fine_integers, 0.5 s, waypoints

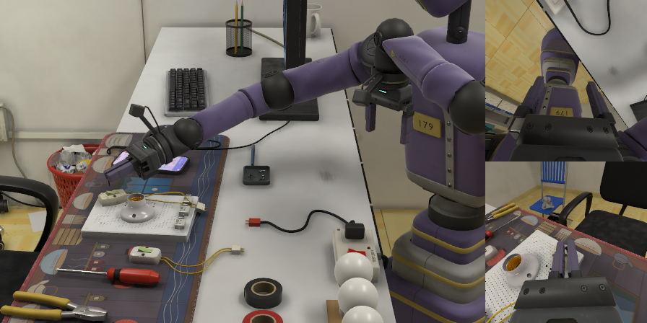R 574 -435 69, 95 -17 -25, -17 -98 0, 5. L 243 -22 193, -2 0 -100, 0 -100 0, 68. Camera 1357 788 784, -61 -66 -43, -73 68 -1
57385,-43477,6933,23943,-2107,18554,458,24329,-2239,19347,-31403,12,333,6800

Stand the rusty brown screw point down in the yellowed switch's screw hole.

57391,-42824,5933,23723,-2155,18788,0,24281,-2167,19346,-31431,-5,295,6800
